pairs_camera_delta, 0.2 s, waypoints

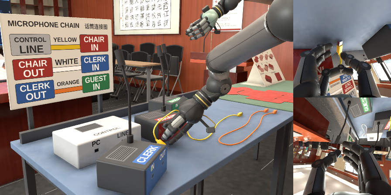R 204 -304 1228, -79 61 4, 31 45 -84, 4, tips 0 -12 145, 23 10 147, 0 10 147, -23 10 147. L 62 124 841, -69 71 12, -29 -12 -95, 24, tips 0 5 142, 23 -32 146, 0 -37 147, -23 20 112. Base. Camera 1135, 0 -97 -22

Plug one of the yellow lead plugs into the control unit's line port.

R: position x=+0 y=+0 z=+0 thumb thumb_x=+0 thumb_y=+0 thumb_z=+0 index index_x=+0 index_y=+0 index_z=+0 middle middle_x=+0 middle_y=+0 middle_z=+0 ring ring_x=+0 ring_y=+0 ring_z=+0 | L: position x=+0 y=-1 z=+2 rotation rx=-1.3 ry=+0.1 rz=+0.7 grip=-1 thumb thumb_x=+0 thumb_y=+0 thumb_z=+0 index index_x=+0 index_y=-1 index_z=+1 middle middle_x=+0 middle_y=-1 middle_z=+0 ring ring_x=+0 ring_y=+0 ring_z=+1 | base forward=+0 left=+0 turn_left=+0.0
